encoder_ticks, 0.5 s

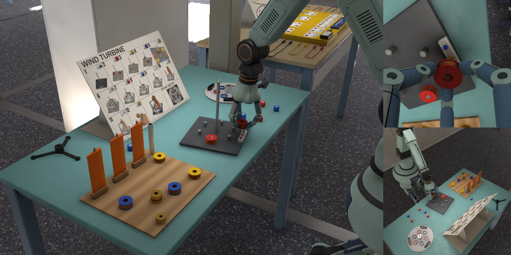R joints 12 22 115 7 29 -148, 426 -87 77, 8 1 -100, -66 75 -5, 31, tips 0 -23 146, 23 13 146, -19 11 146. Torso joints 230. Base. Camera -2 970 713, 44 -75 -50, -86 -50 0
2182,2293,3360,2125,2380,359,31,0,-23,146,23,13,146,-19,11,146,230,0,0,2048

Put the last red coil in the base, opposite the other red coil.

2248,2390,3175,2130,2472,297,17,0,-11,141,6,4,138,-3,4,138,230,0,0,2048
